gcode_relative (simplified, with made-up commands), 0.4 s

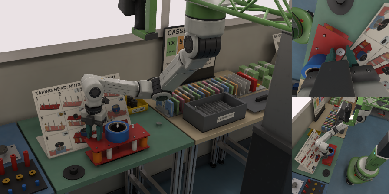R 579 326 100, 0 0 -100, 78 63 0, 36. Base. Camera -572 830 931, 74 -49 -46, -54 -84 4

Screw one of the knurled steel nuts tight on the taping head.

G91 G1 X-0.3 Y-0.2 Z-0.2 A0.0 B0.0 C17.8 S36.1
